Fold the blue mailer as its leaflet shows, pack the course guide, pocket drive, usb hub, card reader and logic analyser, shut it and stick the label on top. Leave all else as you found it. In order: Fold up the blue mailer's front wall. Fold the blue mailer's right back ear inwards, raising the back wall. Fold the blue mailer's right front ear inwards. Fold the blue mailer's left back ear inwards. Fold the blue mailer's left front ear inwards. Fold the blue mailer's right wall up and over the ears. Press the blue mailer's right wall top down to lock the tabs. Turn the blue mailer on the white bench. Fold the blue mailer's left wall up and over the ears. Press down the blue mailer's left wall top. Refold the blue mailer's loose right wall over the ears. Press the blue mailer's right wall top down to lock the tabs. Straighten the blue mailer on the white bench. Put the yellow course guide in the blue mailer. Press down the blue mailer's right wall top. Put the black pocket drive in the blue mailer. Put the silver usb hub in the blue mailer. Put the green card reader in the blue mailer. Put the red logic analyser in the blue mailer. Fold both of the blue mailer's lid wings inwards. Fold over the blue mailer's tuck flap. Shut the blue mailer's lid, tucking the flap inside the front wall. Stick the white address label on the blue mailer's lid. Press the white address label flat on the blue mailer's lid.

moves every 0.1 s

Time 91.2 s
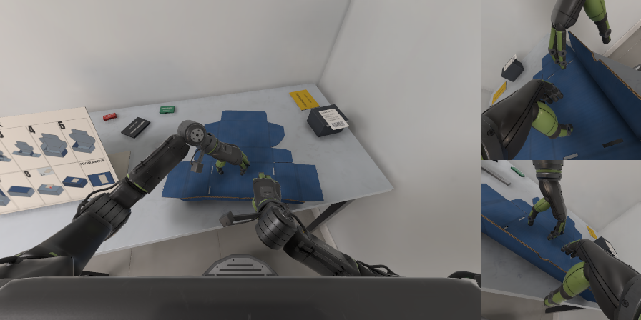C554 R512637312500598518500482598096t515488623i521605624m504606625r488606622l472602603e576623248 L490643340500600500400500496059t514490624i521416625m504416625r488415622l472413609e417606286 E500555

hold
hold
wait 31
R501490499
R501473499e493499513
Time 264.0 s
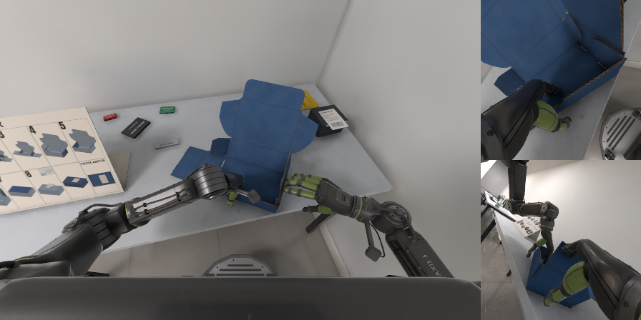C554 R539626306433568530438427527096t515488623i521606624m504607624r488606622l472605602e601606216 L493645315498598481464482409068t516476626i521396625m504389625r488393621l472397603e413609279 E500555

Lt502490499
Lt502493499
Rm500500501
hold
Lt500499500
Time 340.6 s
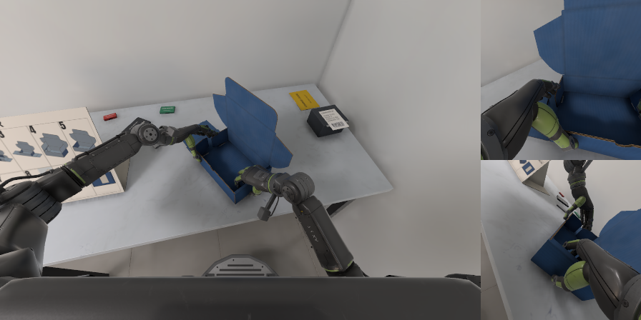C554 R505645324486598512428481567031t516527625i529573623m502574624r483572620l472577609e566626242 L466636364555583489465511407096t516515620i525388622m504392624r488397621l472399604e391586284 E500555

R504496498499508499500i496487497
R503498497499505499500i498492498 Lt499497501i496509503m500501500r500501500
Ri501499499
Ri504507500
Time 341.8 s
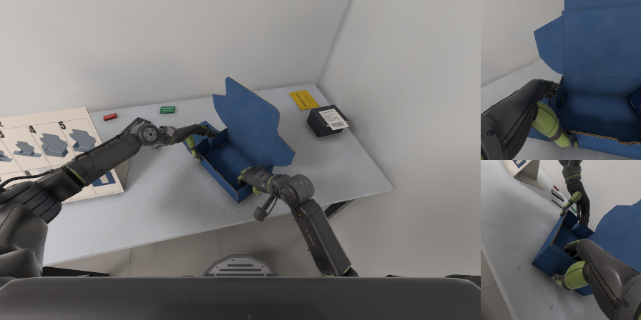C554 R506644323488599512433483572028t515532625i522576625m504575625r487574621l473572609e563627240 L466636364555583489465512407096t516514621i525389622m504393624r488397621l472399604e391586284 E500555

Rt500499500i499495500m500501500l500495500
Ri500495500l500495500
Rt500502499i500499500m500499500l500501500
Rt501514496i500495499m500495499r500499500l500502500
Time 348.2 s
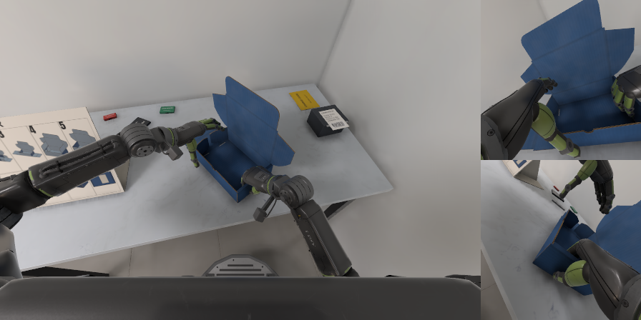C554 R506645324488598513433482572005t514535626i521555626m504555625r487555621l472570609e564627240 L473618348539592511448531421096t519524616i522379615m504379616r487379613l473385594e381579277 E500555

Lt557447499i503487492m500485497r499491496l497496497
Lt557420479i504484489m501477492r497484492l493495495
Lt525408461i503489491m501475486r496484490l491495494
Lt487422460i502494494r496486489l491496495
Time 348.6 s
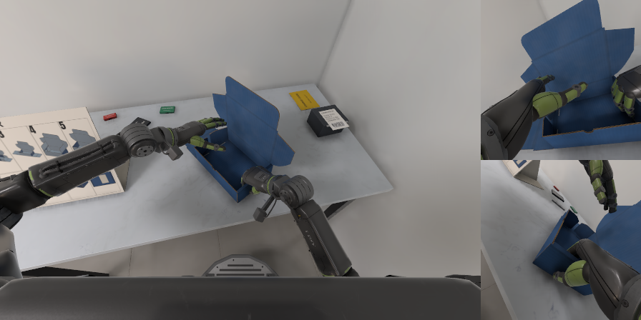C554 R506645324488598513433482572005t514535626i521555626m504555625r487555621l472570609e564627240 L473618348539592511448531421057t584429590i526362603m504351605r484361603l465381590e381579277 E500555

Lt476454476i501496495
Lt484484493i499501501m500499500r499496496l497498497
Lt493505507i494522517m499518514r500508507l499500499
Lt490521514i491555528m499572521r503550523l502521513
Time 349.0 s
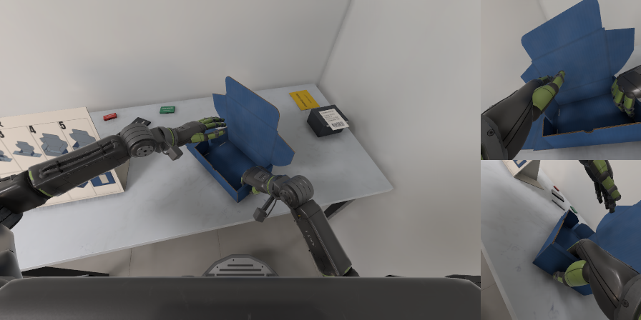C554 R506645324488598513433482572005t514535626i521555626m504555625r487555621l472570609e564627240 L473618348539592511448531421022t560404581i522374613m504361614r482362604l461382591e381579277 E500555

Lt480534512i493578520m501601488r506591503l510560511
Lt468542500i497563506m503580458r507588462l515576481
Lt472534494i500534498m502534458r505549451l512553459
Lt483520494l509518463
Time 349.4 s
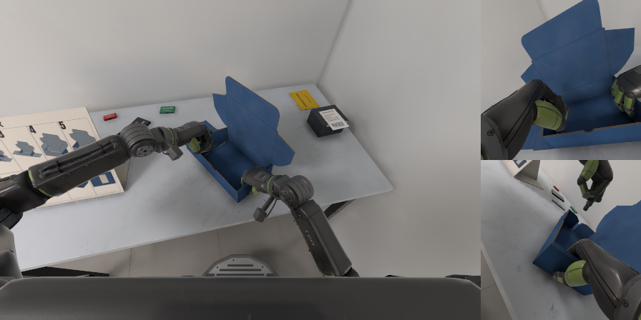C554 R506645324488598513433482572005t514535626i521555626m504555625r487555621l472570609e564627240 L473618348539592511448532421000t528450586i517447626m506456581r490460575l476461570e381579277 E500555

Lt491509495i500504499m500502493r500501491l503502483
Lt497502497i500502500m500500495r500500494
L505500493501500501500t497502498i500502500r500499495l500500498
L512501482504501503500i501503499
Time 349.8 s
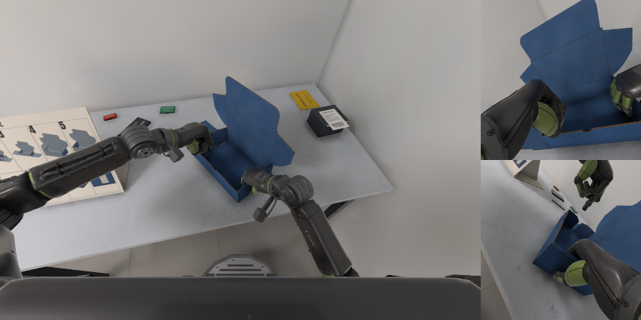C554 R506645323488598513433482572005t514535626i521555626m504555625r487555621l472570609e564627240 L474618346538592512447532421000t522455581i517450625m506456575r490460567l478461560e381579277 E500555

L518502473506503504500t499501499
L519502470506503504500
L519503471506503503500
L519504470506503503500
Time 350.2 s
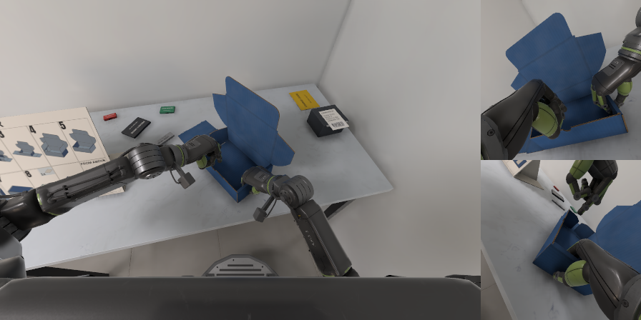C554 R506645324488598513433482572005t514535626i521555626m504555625r487555621l472570609e564627240 L481620335534592519442536427000t521455580i518452625m506456575r490459566l478461560e383585274 E500555

L518504470505503504500e505513495
L518502471506503504500
L519502472506504504500
L519503471506504504500
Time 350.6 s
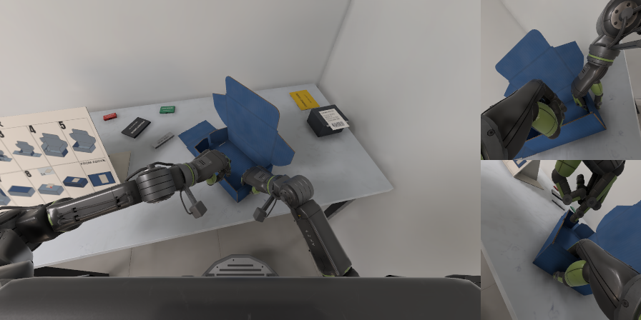C554 R506645324488598513433482572005t514535626i521555626m504555625r487555621l472570609e564627240 L488621323530592525437539433000t521455580i518452625m506456575r490459566l478461560e386591271 E500555

L520507474504503503500
L521514479502501501500
L516514487
L508508494
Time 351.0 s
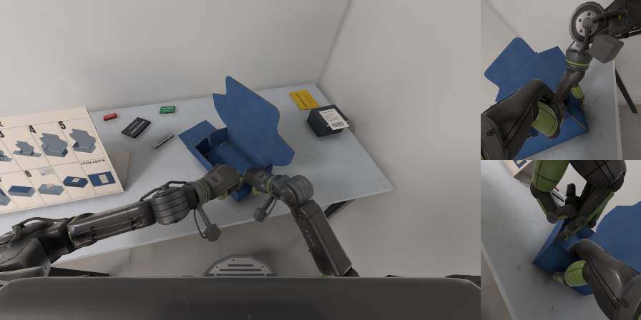C554 R505645324488598513433482572005t514535626i521555626m504555625r487555621l472570609e564627240 L495626315528592528435540435000t521456580i518452625m506456575r490459566l478461560e391600268 E500555

hold
R501505498
hold
hold
hold
L500500500
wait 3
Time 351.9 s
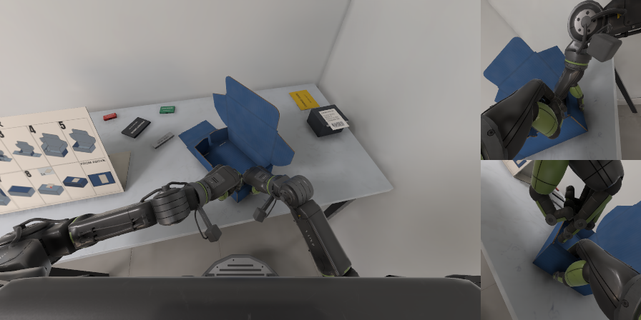C554 R505645324488598513433482572005t514535626i521555626m504555625r487555621l472570609e564627240 L495626315528592527435540435000t521456580i518452625m506456575r490459566l478461560e392601268 E500555

L502502503
L503505505
L502506504
L501505501
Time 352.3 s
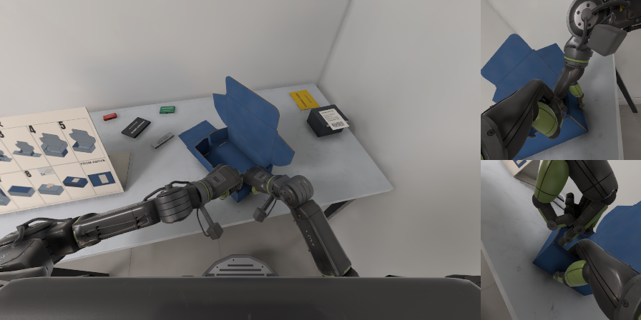C554 R505645324488598513433482572005t514535626i521555626m504555625r487555621l472570609e564627240 L496628317528592527435539435000t521456580i518452625m506456575r490459566l478461560e392601268 E500555

L500505500
L501505499i500502499
L500507500500500501500
L500509500i500501500
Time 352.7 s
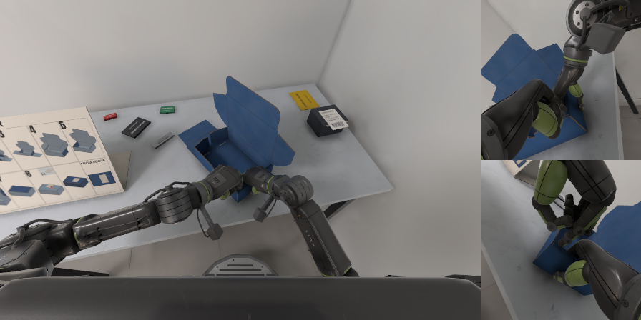C554 R505645324488598513433482572005t514535626i521555626m504555625r487555621l472570609e564627240 L496629317529591528435541436000t521456580i517452624m506456575r490459566l478461560e393602268 E500555

L499511500i500501500
L499513500
Li499500500
hold
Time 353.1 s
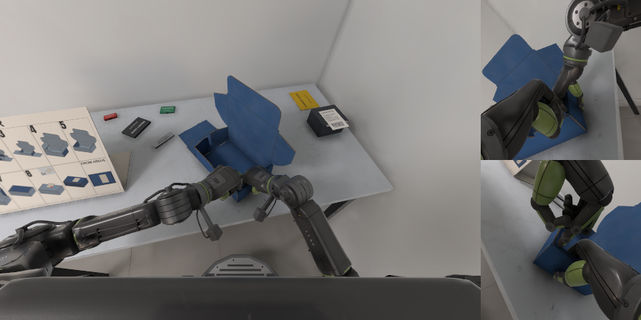C554 R506645324488598513433482572005t514536626i521555626m504555625r487555621l472570609e564627240 L496629317530591529435542436000t521456580i517452625m506456575r490459566l478461560e392602267 E500555

hold
Rt499500500i500505500m500507500r500507500
Rt499500500i500507500r500507499
Rt501500500i500507500m500507499r501507499
Rt501500500m500502500r500502500 L500512500i500501500
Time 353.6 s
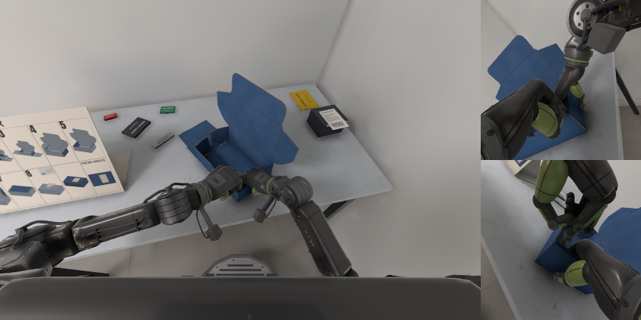C554 R506646323488599512433483572012t513535626i521562626m504562625r487562620l472570609e564627240 L496629317530591529435542436000t521456580i517452625m506456575r490459566l478461560e392602267 E500555

Ri500498500m500498500r500498501
Ri500496500m500497501
Ri500496500m500497500r500497500
Ri500497500
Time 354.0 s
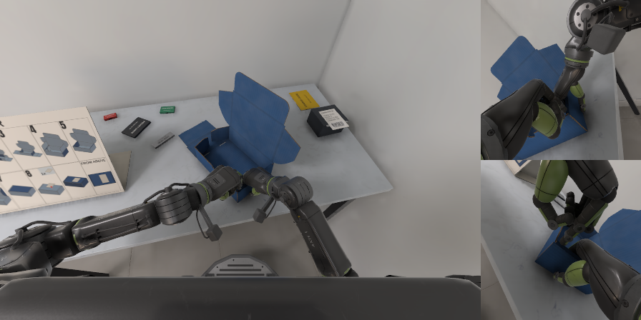C554 R506646323488599512433483572010t514535626i521560626m504560625r487560621l472570609e564627240 L496629317530591529435542436000t521456580i517451625m506456575r490459566l478461560e392602267 E500555

Ri500497500m500499500
Ri500495500
Ri500494499 Li500502499
hold
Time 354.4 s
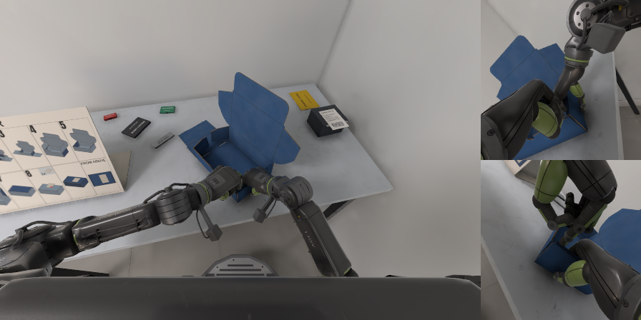C554 R506646323488599512433483572009t514535626i521557627m504559625r487559621l472570609e564627240 L496629317530591529435542436000t521456580i517451625m506456575r490459566l478461560e392602267 E500555

Ri500498499 Li500503499
Ri499502500 Li500501500
Ri499505500 Li500502500
Ri499506500 L501512500i500502499
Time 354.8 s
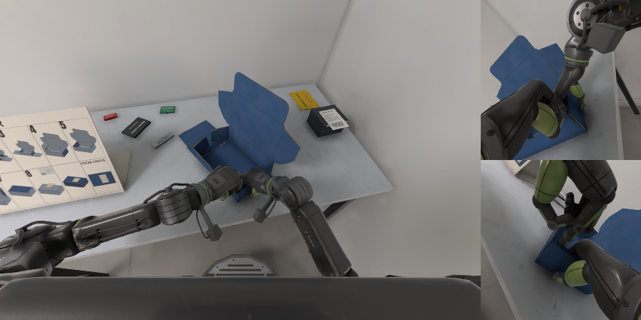C554 R506646323488599512433483572010t514535626i520561627m504559625r487559621l472570609e564627240 L496629317530591529435542436000t521456580i517451625m506456575r490459566l478461560e392602267 E500555

Ri500501500 L501513500
Ri501497500 L501514500i500504499
L500515500i500503499
Ri500497499 L500516500i500504499
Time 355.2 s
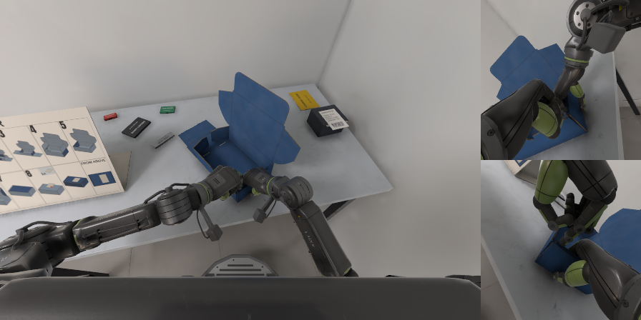C554 R506646323488599512433483572009t514535626i521559627m504559625r487559621l472570609e564627240 L496629317530591529435542437000t521456580i517452625m506456575r490459566l478461560e392602267 E500555

Li500503499
L500516500i500502499
Ri500498500
Ri500497500 Li500501500
Ri500496500 Li500502499
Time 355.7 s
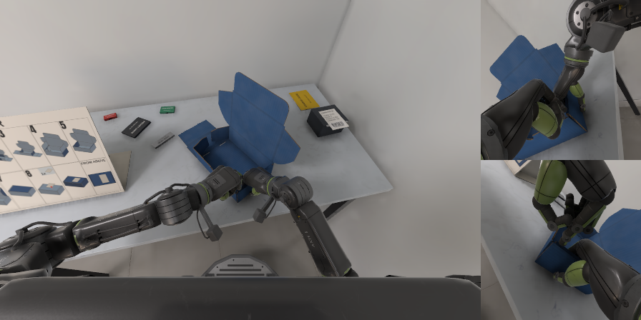C554 R506646323488599512433483572009t514535626i521558626m504559625r487559621l472570609e564627240 L496629317530591529435542437000t521456580i517453624m506456575r490459566l478461560e392602267 E500555

Ri500496499
Li500502500
Ri500500499 L500513500
Ri500502500 L499510500i499500500
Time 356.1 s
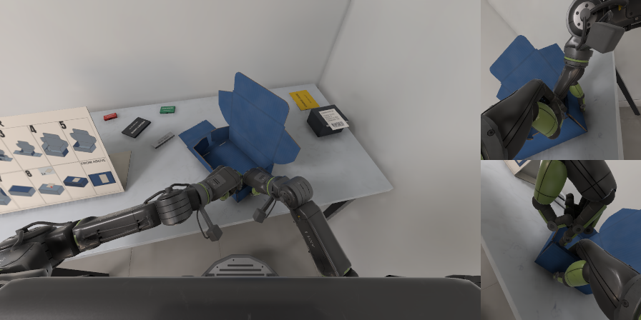C554 R506646323488599512433483572009t514535626i521558626m504559625r487559621l472570609e564627240 L496629317530591529435542436000t521456580i517452625m506456575r490459566l478461560e392602267 E500555

L500506500i500502499
Ri500500499 L500503500
Ri500499499 L500499500
Ri500499500 L500496500i500501500
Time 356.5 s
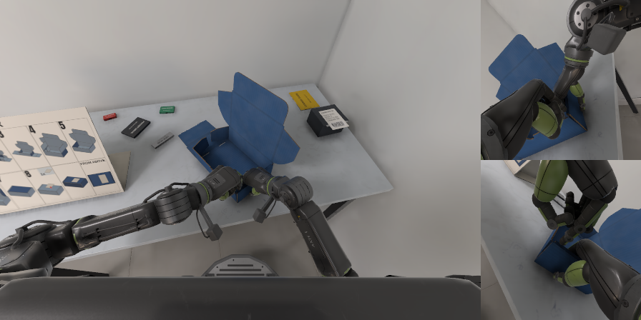C554 R505646323488599512433483572009t514535626i521559626m504559625r487559621l472570609e564627239 L495629317529592528435540435000t521456580i517451625m506456575r490459566l478461560e392602267 E500555

Ri500498501 L499491500
Ri500495500 L499486499i500501500
L498488499i500501500
Ri499495499
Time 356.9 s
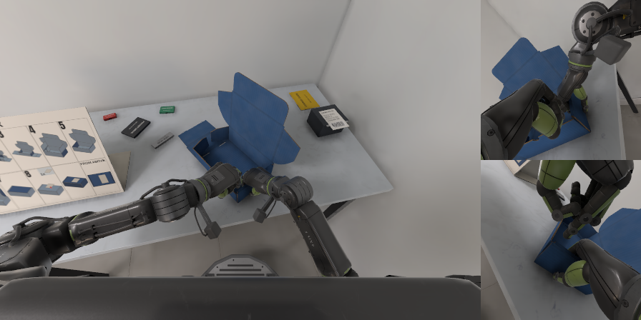C554 R506646323488599512433483572009t514534626i521557627m504559625r487559621l472570609e564627239 L495625317528592528435540435000t521456580i517453624m506456575r490459566l478461560e392600269 E500555

Ri499498499 L500498500
Ri499504500
Ri500507501
Ri500507500 L497497507498501500500
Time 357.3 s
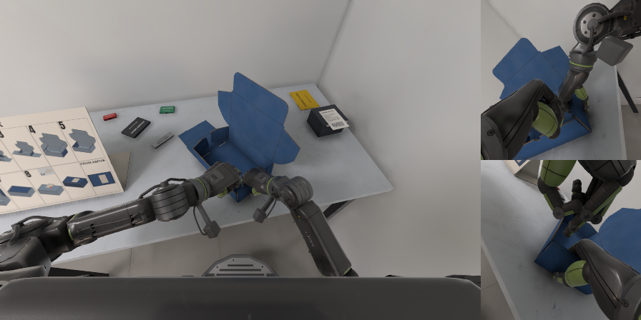C554 R506646323488599512433483572011t514534626i520560627m504559625r487559621l472570609e564627239 L495625317528592528435539435000t521456580i517453624m506456575r490459566l478461560e391600269 E500555

Ri501500500 L489492521496502500500e489476518
Ri501496499 L483489531493503501500
Rr499500500 L482491535492503500500
L482494535491502500500
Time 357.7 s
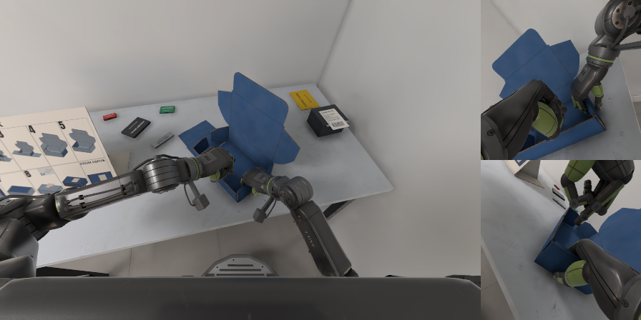C554 R506646323488599512433483572010t514535626i521559626m504559625r487559621l472570609e564627239 L489622328529594518432533435000t521456580i517453624m506456575r490459566l478461560e387588277 E500555

Ri500499500 L481496535491501500500
L481497535491500500500
Ri499499500 L480497536491500499500
Ri499497500 L480497535490500499500
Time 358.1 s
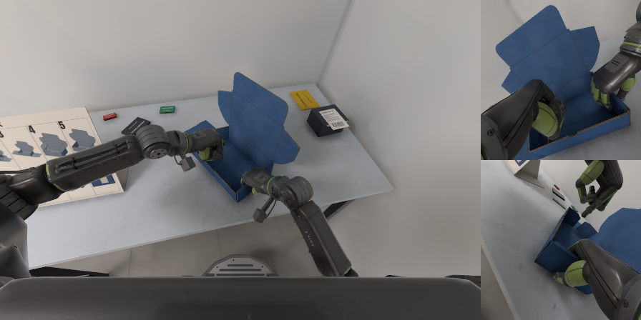C554 R506646323488599512433483572010t514535626i521559626m504559625r486559621l472570609e564627239 L480621343529596505432525431000t521456580i517453624m506456575r490459566l478461560e385578284 E500555

Ri499496499 L481497535490500500500
L486498527493501500500
L494498512
Ri501499499
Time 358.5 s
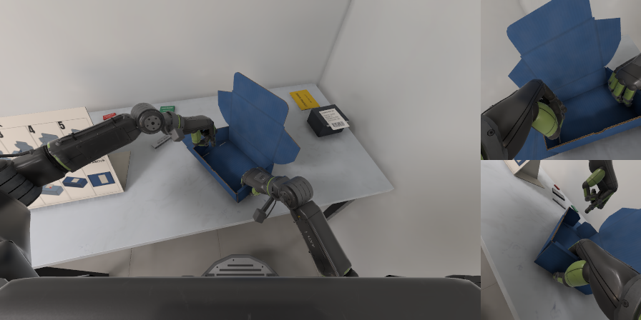C554 R506646323488599512433483572009t514534626i520557626m504559625r486559621l472570609e564626238 L474620354530595495431518430000t521456580i517453624m506456575r490459566l478461560e388574288 E500555

Ri502500499
Ri502500499
hold
hold
L501499498
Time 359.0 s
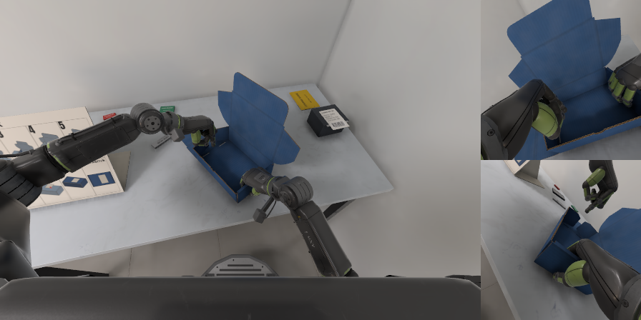C554 R506646323488599512433483572010t514534626i522558625m504559625r486559621l472570609e564626239 L474620354530595496431518430000t521456580i517453624m506456575r490459566l478461560e387574288 E500555

hold
hold
hold
Lt500500502i499496501
Lt499501515i498482504m500500511r500501505l500500501
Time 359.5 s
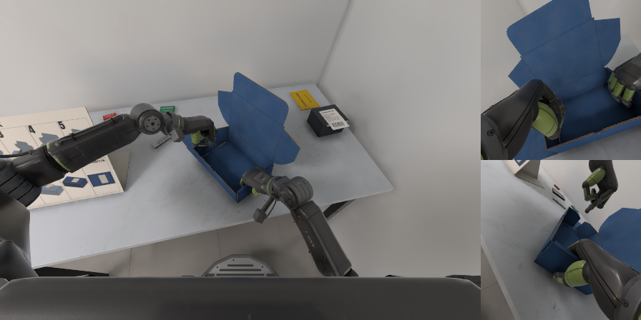C554 R506646323488599512433483572010t514534626i522558625m504559625r486559621l472570609e564627239 L474620353530595496431518430000t521456582i517452625m506456575r490460566l478461560e387575288 E500555

Lt497517536i497463504m499491531r499499525l501502514
Lt495545540i501452501m498462546r498473550l499490538
Lt495553525i503463498m498441536r497446548l495457545
Lt497537507i505476496m499450517r498438525l494435525
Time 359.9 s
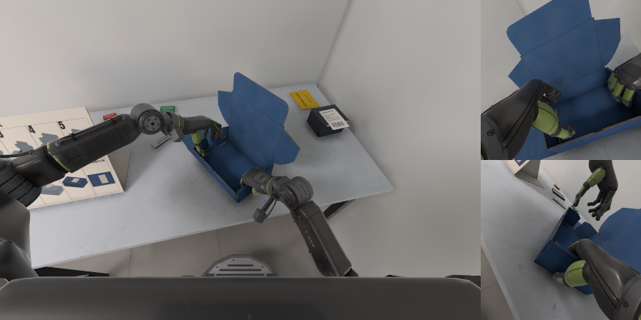C554 R506646323488599512433483572010t514534626i522558625m504559625r486559621l472570609e564627239 L474620353529595496431518430081t516503625i518404627m503410626r488421622l475435608e387575288 E500555

Lt499516498i504487497m500473502r500466505l497452504
Lt500505498r500484498l499476493
Lt500503499r500493499l500492496
hold
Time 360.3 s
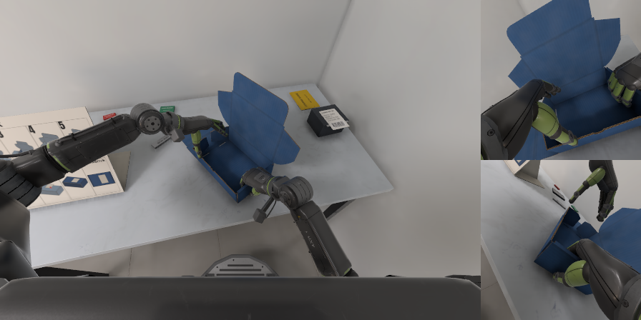C554 R506646323488599512433483572010t514534626i522558625m504559625r486559621l472570609e564627239 L474620353530595496431518430096t515512623i521396625m504394625r487394622l472397603e387575288 E500555

hold
Ll500499499
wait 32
Rt501507498i499500500m500495500r501496501l500495500 L494501514501500503500t500491502i500504501m500504500r500504500l500503502
L487502529503501506500t500483502i500512501m500512500r500512500l500508505
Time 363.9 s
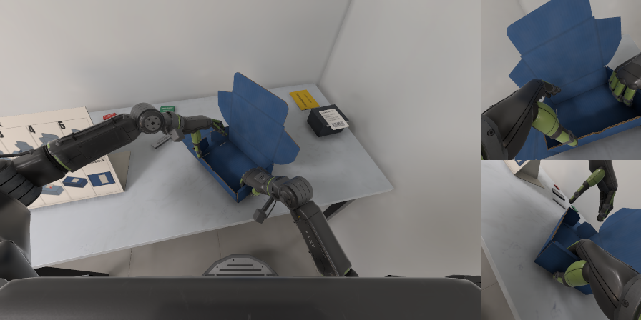C554 R506646323488599512433483572009t514535626i522559625m504558626r486559621l472569609e564627239 L473621356528596496431517430096t515510623i521398625m504395625r487395622l472396602e388574289 E500555

Ri499500500m500499500r501494500l501494500 L484502536504502508500t500485501i500510500m500512500r500511500
Rt502520493i499492497m500497497r501497499l501488500 L485503536504502508500t500496500i500507499m500511500r500511500
Rt504535484i499485494m500492495r501495498 L485502535504502508500t500498500i500500499m500505500r500504500l500503501
Rt506544475i498479491m501488494r501493497 L485503534504502508500t500497500m501500500r500504500l500505502
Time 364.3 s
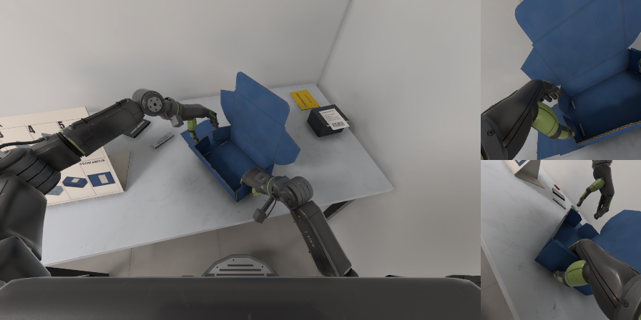C554 R506646323488599512433483572004t515539625i522558625m504557625r487556622l472557610e564626239 L465622371517599500427513433074t515498625i521409626m504409625r487408622l472404607e395574295 E500555

Rt505542476i498479490l501497499 L488511531504501508500t500488500i500504500m500501500e519498515
Ri495478489 L492521525504500507500t500497500i500502500m500502500
Ri491479490m500490495 L497529513504499505500t500489499i500508500m500506499
L501532502t500506500i500499500m500501500
